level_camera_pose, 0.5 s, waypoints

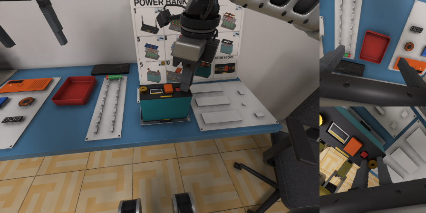R 71 207 269, 0 100 0, 48 0 88, 19. L -293 115 315, 0 100 0, -99 0 -11, 110. Base. Camera 328, 0 74 67, 100 0 0
R518552317500600500548500588019 L427529329500600500401500489110 B500500500

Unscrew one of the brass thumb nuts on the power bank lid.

R518552317500600500569500572034
